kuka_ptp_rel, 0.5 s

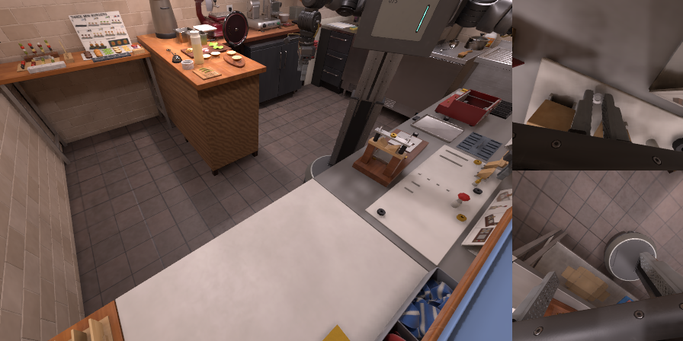R joints 120 51 -125 125 -71 10 -135, 431 -350 1186, 0 0 -100, -91 -42 0, 110. L joints 72 64 -123 71 -41 7 -4, 408 616 893, 0 0 -100, 96 -29 0, 14. Torso joints 939. Base. Camera 1477 -88 1580, -64 -30 -71, -44 90 0

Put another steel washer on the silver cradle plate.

R: PTP_REL {A1 0.04, A2 -0.14, A3 0.02, A4 -0.37, A5 -0.05, A6 0.26, A7 -0.23}
L: PTP_REL {A1 11.32, A2 5.08, A3 2.88, A4 23.71, A5 -13.41, A6 -11.56, A7 12.37}
L: GRIP(0.0)
SET_torso({t1 -1.3})
